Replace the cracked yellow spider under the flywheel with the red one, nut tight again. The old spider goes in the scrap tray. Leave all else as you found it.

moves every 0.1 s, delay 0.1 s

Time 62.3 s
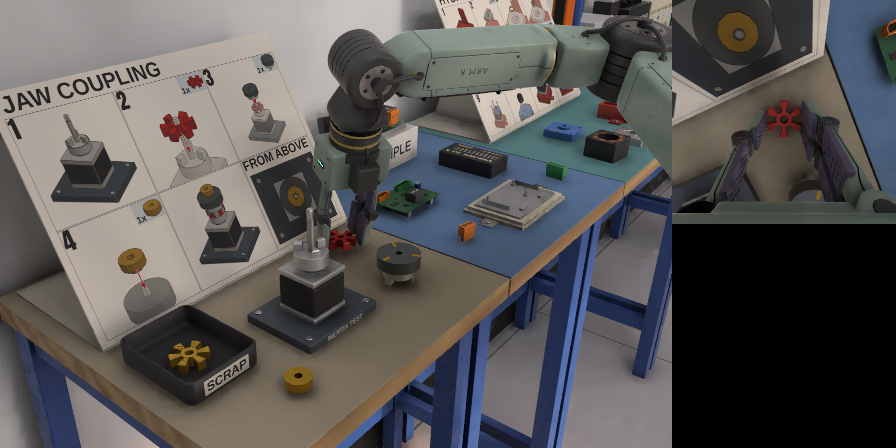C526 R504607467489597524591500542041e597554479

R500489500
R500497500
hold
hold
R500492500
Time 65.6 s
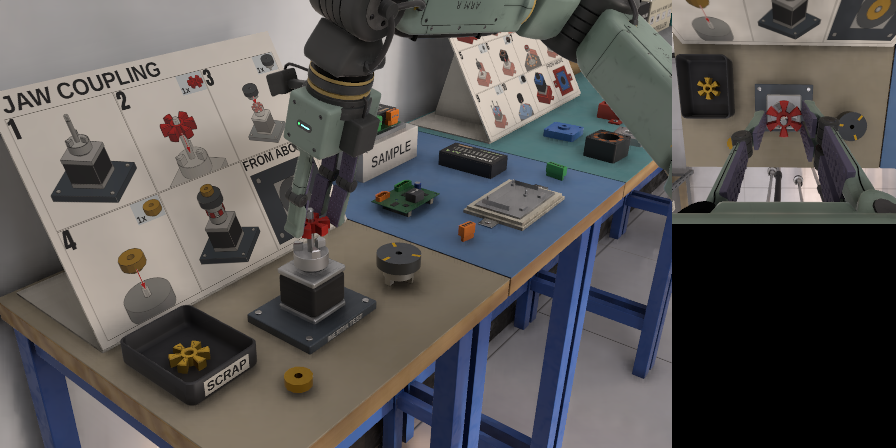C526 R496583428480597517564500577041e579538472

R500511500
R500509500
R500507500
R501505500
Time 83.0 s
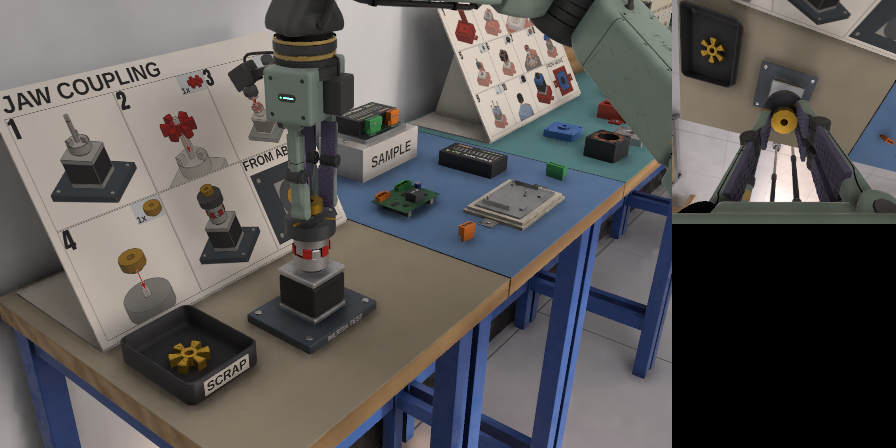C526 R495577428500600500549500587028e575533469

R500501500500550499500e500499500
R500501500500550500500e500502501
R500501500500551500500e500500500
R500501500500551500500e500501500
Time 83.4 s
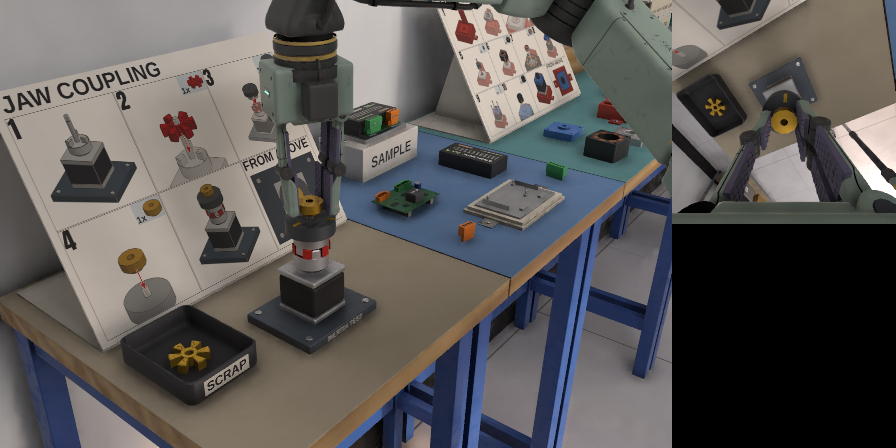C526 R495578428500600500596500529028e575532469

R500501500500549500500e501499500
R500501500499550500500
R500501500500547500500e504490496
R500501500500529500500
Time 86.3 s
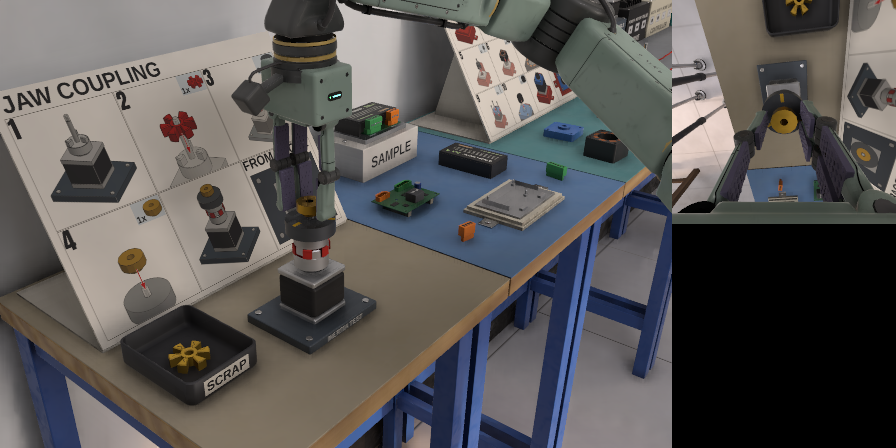C526 R495578429500600500424500565037e571541471

R500500500500447500500e501497499
R500500500500448500500e500500500
R500500500500447500500e501498500
R500500500500446500500e501501501
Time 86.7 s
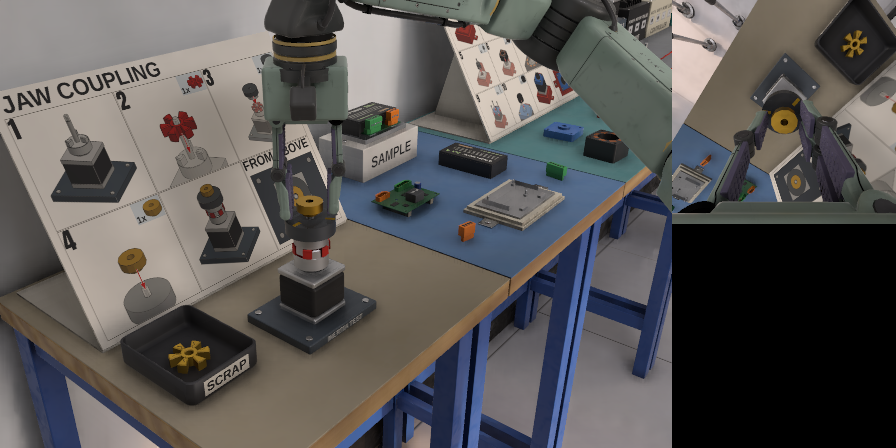C526 R495578428500600500400500490037e571541471

R500500500500446500500e499503501
R500500500500447500500e500501500
R500500500500447500500e501499500
R500500500500447500500e501499500
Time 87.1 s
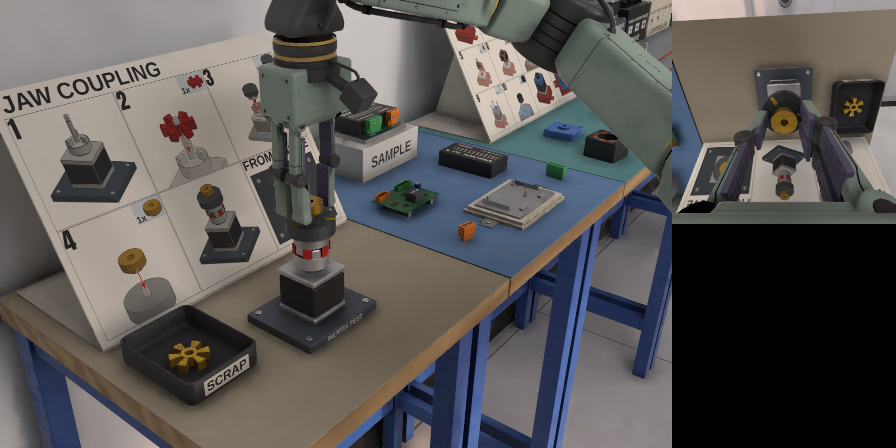C526 R495578428500600500439500421037e571541471

R499500500500447500500
R500500500500448500500
R500500500500459500500
R500500500500479500500
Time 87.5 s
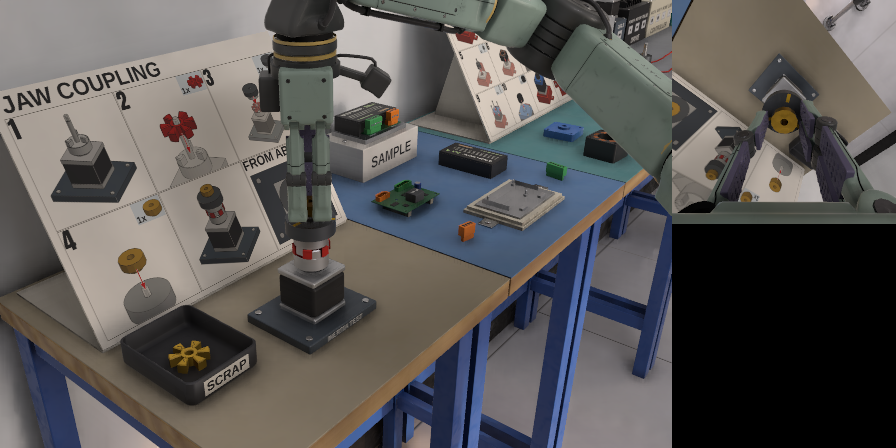C526 R495578428500600500514500401037e570545472

hold
hold
R500500500500501500481
hold
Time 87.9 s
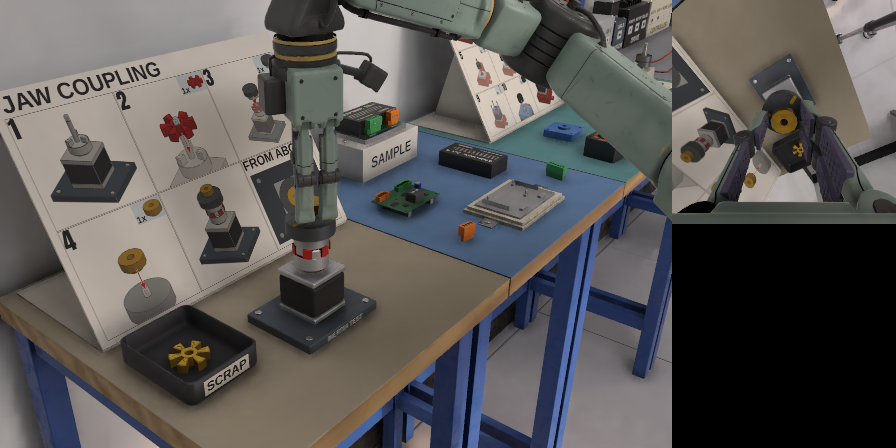C526 R495578428500600500532500405037e569546472

hold
hold
hold
hold
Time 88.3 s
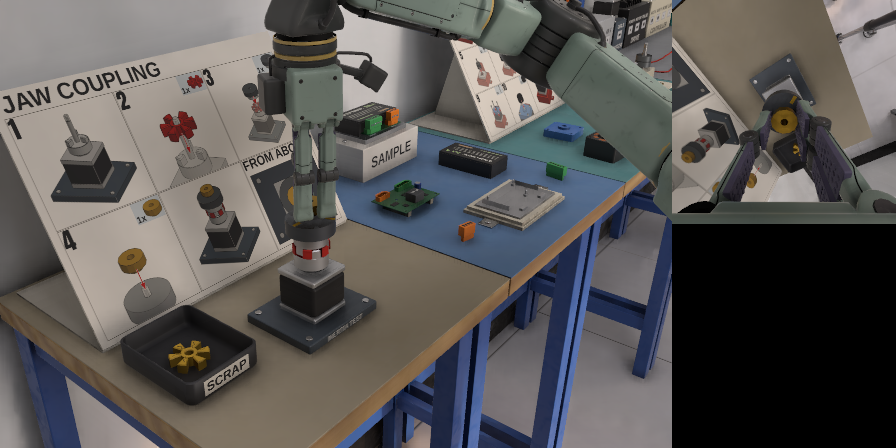C526 R495578429500600500532500405028e569546472

hold
hold
R500500500500512500500
R500500500500533500500
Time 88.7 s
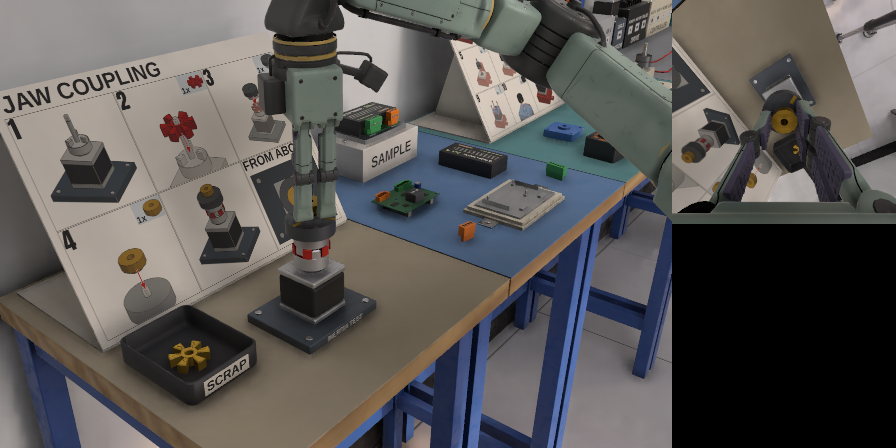C526 R495578429500600500532500405028e569546472

R500500500500548500500e509481497
R500500500500553500500
R500500500500553500500
R500500500500553500500
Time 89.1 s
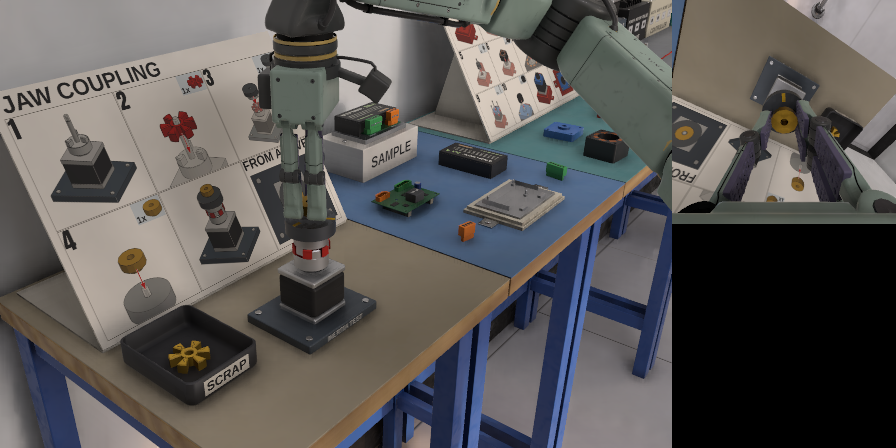C526 R495578429500600500469500405028e572539471

R500500500500554500500
R500500500500552500500e503492497
R500500500500552500500
R500500500500554500500e500500500
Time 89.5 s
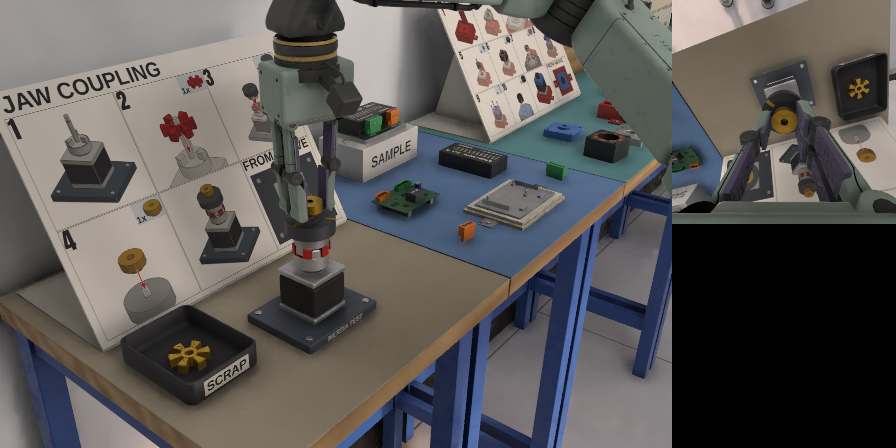C526 R495578428500600500410500456028e575533469

R500500500500555500500e498504501
R500500500500553500500e499503501
R500500500500553500500e500499500
R500500500500554500500e500499500
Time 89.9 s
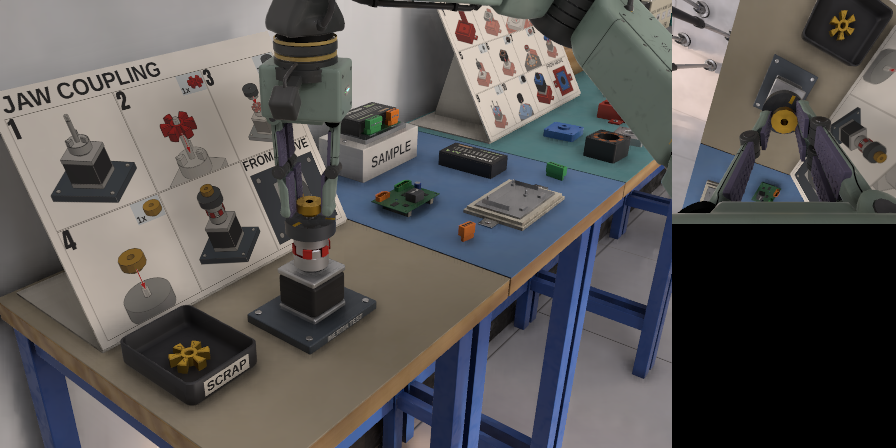C526 R495578428500600500406500534028e575533469

R500500500500553500500e499503501
R500500501500553500500e500500500
R500500501500554500500e500500500
R500500501500553500500e502497499
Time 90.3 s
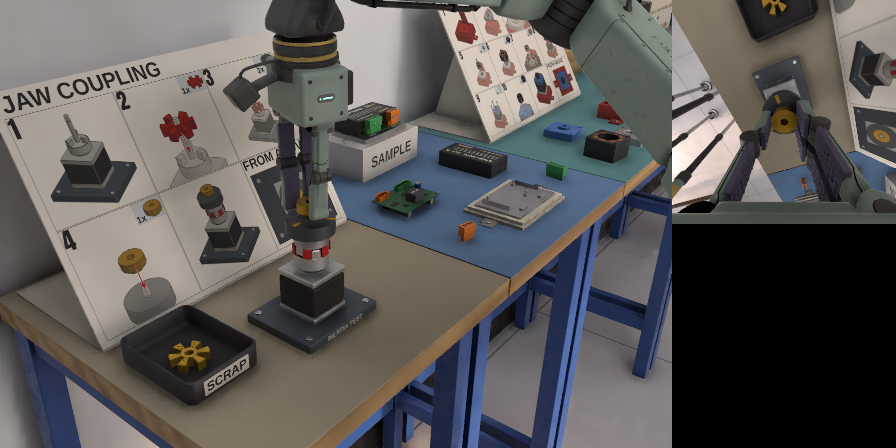C526 R495578428500600500461500592028e575533469

R500500501500553500500e500500500
R500500501500553500500e501500500
R500500501500553500500e500502501
R500500501500554500500e501498499
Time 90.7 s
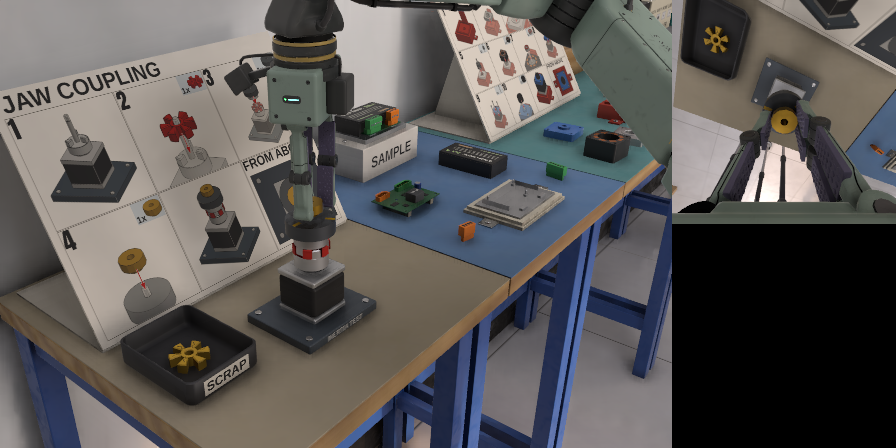C526 R495578428500600500538500592028e575532469

R500500501500554500500e500500500
R500500501500554500500e500502501
R500500501500553500500e500502501
R501500500500553500500e501500500
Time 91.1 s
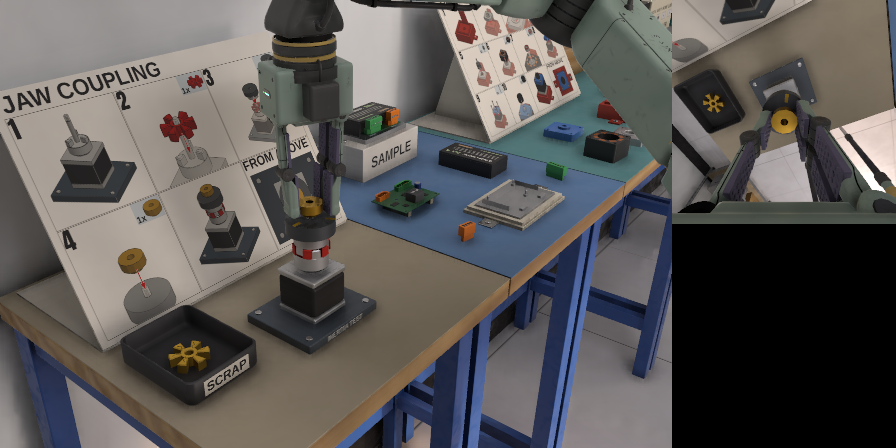C526 R495578428500600500594500535028e575533469

R501500500500554500500e501499500
R501500500500554500500
R501500500500541500500
R501500500500519500500
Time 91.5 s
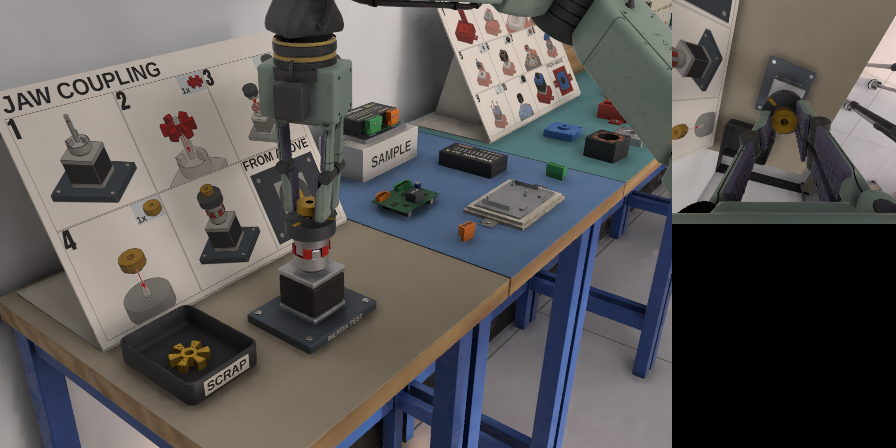C526 R495578428500600500590500456028e576531468

hold
hold
R500500500500500500515
R500500500500500500509
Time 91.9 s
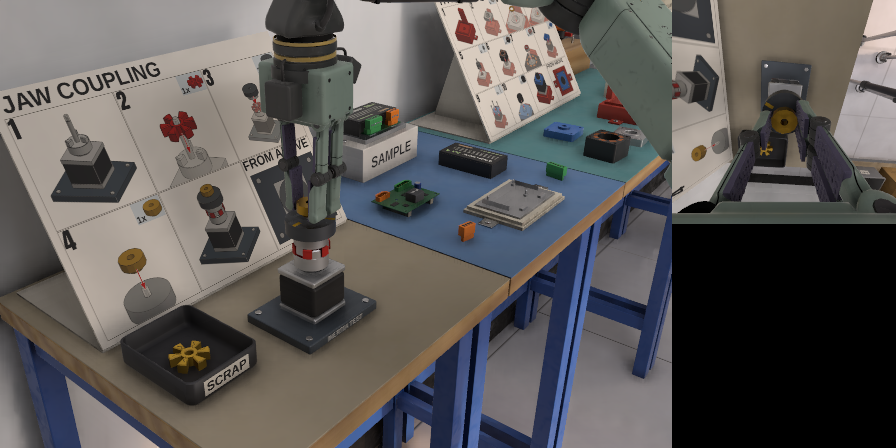C526 R495578428500600500581500442028e576529467

hold
hold
R500500500500496500500
R500500500500477500500e495512505
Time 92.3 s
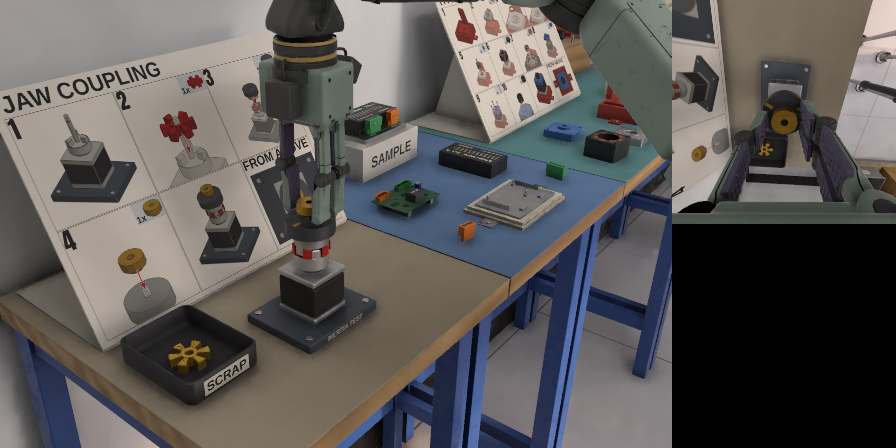C526 R495578429500600500581500441037e576529467

R500500500500457500500
R500501500500449500500
R500501500500448500500e491521506
R500500500500448500500
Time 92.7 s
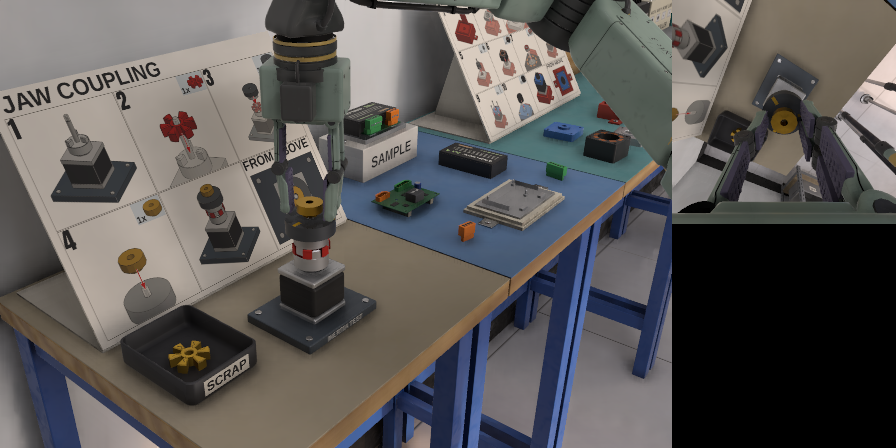C526 R495578429500600500600500492037e574535470

R500500500500446500500
R500500500500447500500e497505501
R500500500500447500500e499500500
R500500500500448500500e501497499
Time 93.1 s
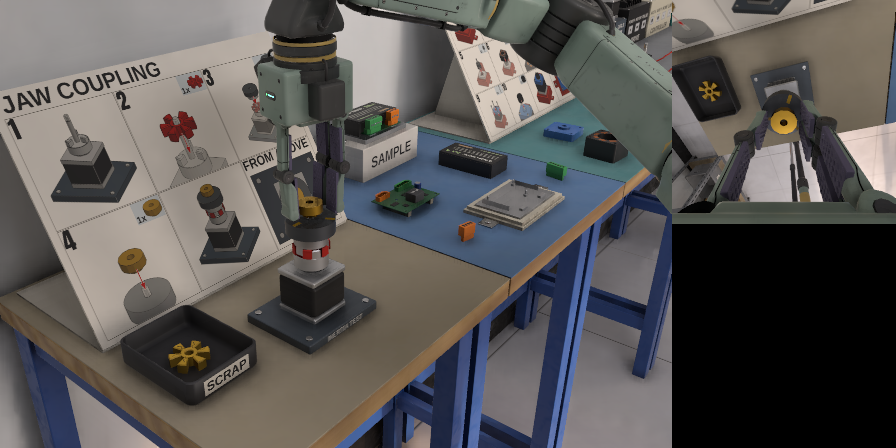C526 R495578429500600500574500567037e571542471

R500500500500447500500e500498499
R500500500500448501500e501497499
R500500500500447501500e499501500
R500500500500446500500e501499500
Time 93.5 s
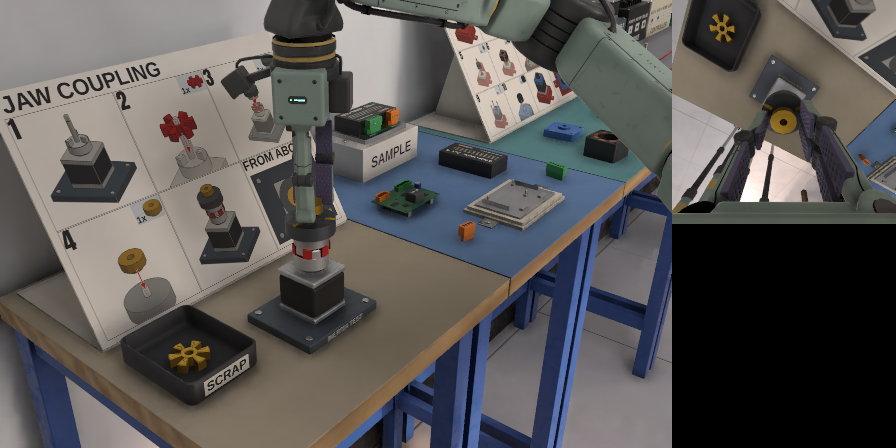C526 R495578429500600500505500600037e571541471

R500500500500446500500
R500500500500447500500e500500500
R500500500500446500500e499501500
R500499500500447500500e502496499
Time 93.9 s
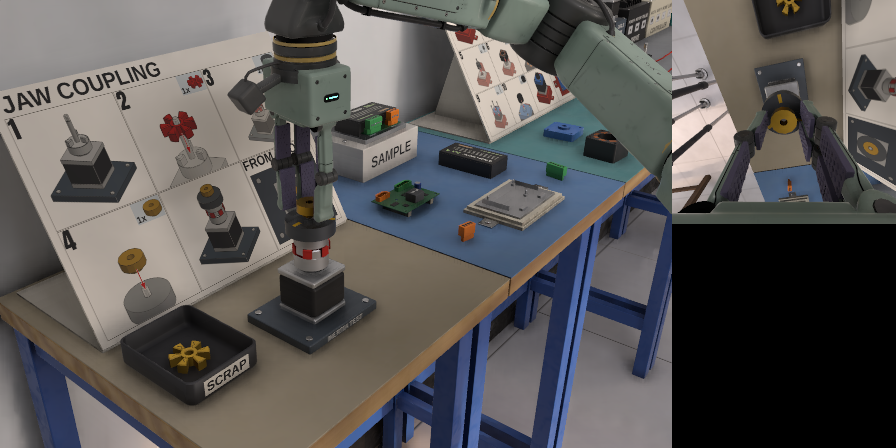C526 R495578428500600500431500572037e571542471

R500500500500446500500e500500500
R500500500500447500500e501498500
R500500500500447500500e501501501
R500500500500447500500e502496499
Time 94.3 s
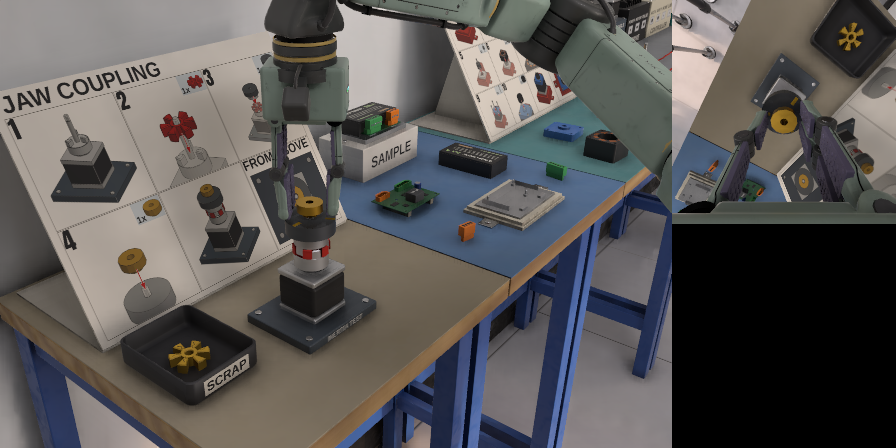C526 R495578428500600500400500499037e571541471

R500500500500447500500
R500500500500446500500e500502501
R500501500500448500500e500500500
R500500500500447500500e501499500
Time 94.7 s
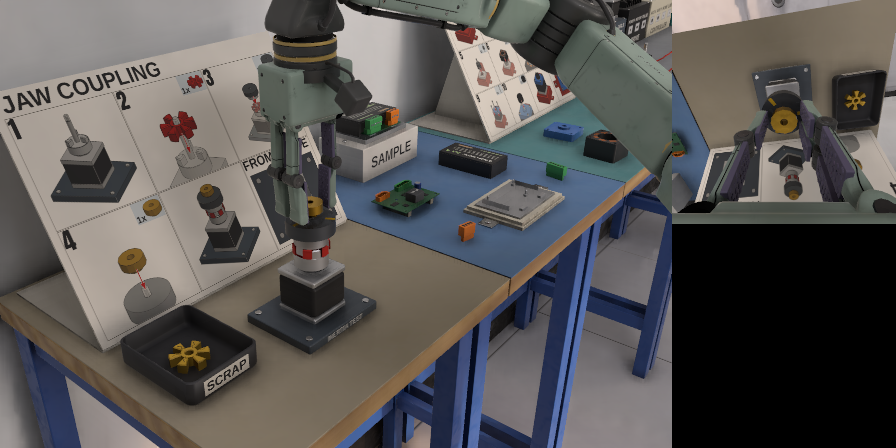C526 R495578428500600500432500427037e571541471

R500500500500446500500e500500500
R500500500500446500500
R500500500500451500500
R500500500500470500500
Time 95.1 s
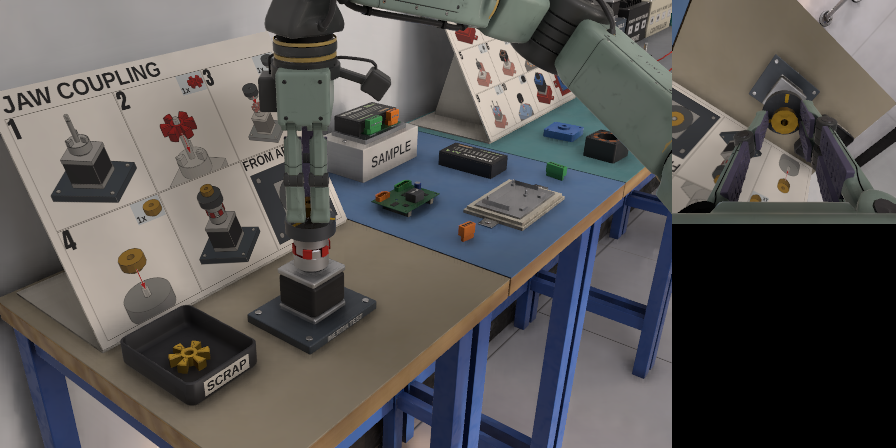C526 R495578429500600500505500400037e571543472

R500500500500490500500
R500500500500498500500
R500500500500500500481
hold
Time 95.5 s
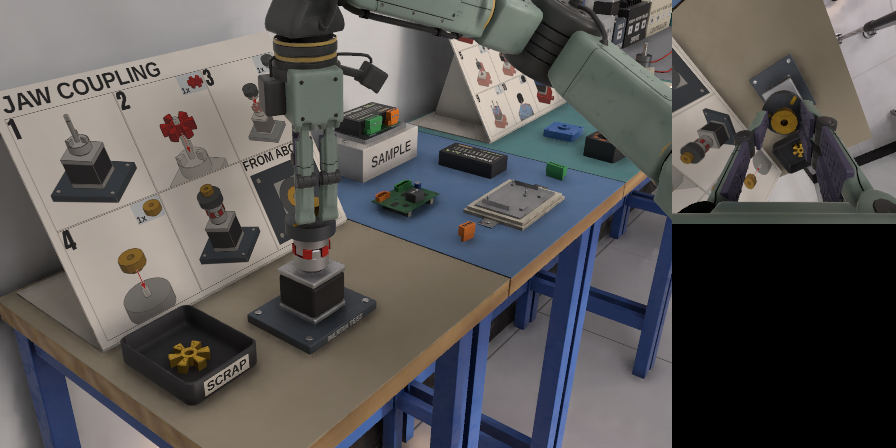C526 R495578429500600500532500405037e569546472

hold
hold
hold
hold
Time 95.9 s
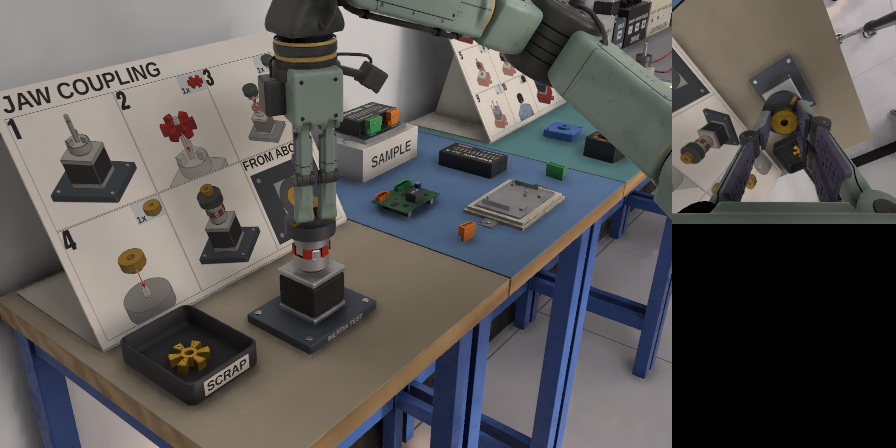C526 R495578429500600500532500405029e569546472

hold
hold
R500500500500504500500
R500500500500522500500
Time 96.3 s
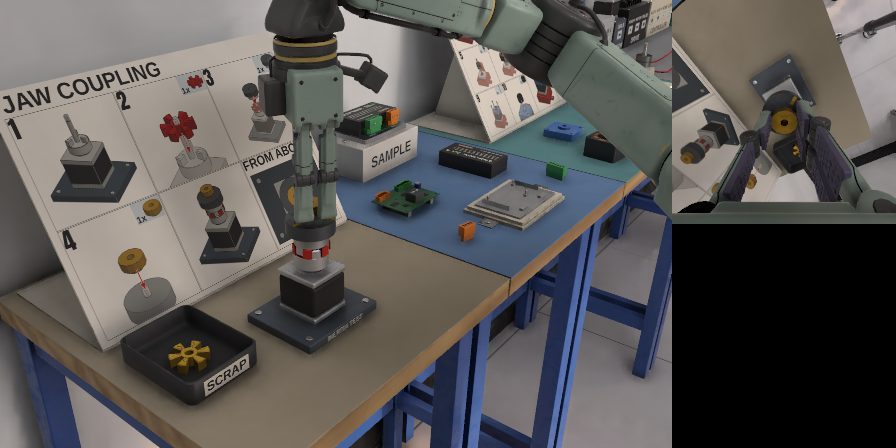C526 R495578429500600500532500405028e569546472

R500500500500542500500
R500500500500551500500e509478495
R500500500500553500500
R500500500500554500500
